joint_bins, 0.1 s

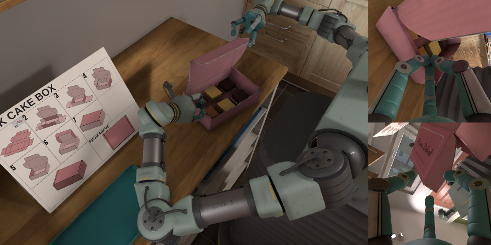R joints 58 56 -53 69 -59 110 -35, 495 -265 1028, -13 99 -7, -99 -13 -3, 56, tips 0 -36 147, 31 18 147, -31 18 147. L joints 57 45 -58 106 -86 71 -71, 455 57 946, -10 -86 -50, -5 -50 87, 1, tips 0 9 147, 6 -3 148, -8 -4 147. Torso joints 326. Base. Camera 103 619 1686, 37 -50 -78, -79 -61 1

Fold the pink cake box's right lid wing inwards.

127 127 129 132 130 122 133 100 128 128 128 128 128 128 128 128 128 127 128 128 128 128 128 127 0 128 129 127 126 129 128 127 128 127 128 128 128 128
